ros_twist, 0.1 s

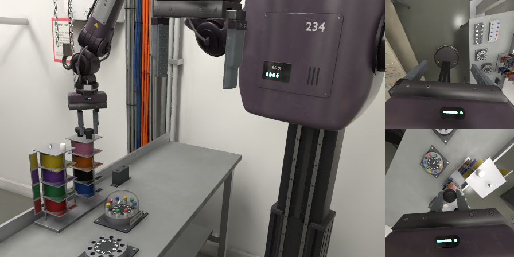R 203 -609 1096, 0 1 -100, 88 -48 -1, 30. L 444 -30 1363, 0 0 -100, 0 -100 0, 110. Base. Camera 815 248 1424, -77 -57 -29, -60 80 6

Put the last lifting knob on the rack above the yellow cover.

right_twist: {linear: {x: 0.160, y: -0.083, z: 0.007}, angular: {x: 0.01, y: 0.01, z: 1.90}}
right_gripper: {position: 0.000}
left_twist: {linear: {x: -0.005, y: -0.001, z: 0.002}, angular: {x: 0.00, y: 0.00, z: 0.00}}
left_gripper: {position: 0.110}
cmd_vel: {linear: {x: 0.000, y: 0.000}, angular: {z: 0.00}}
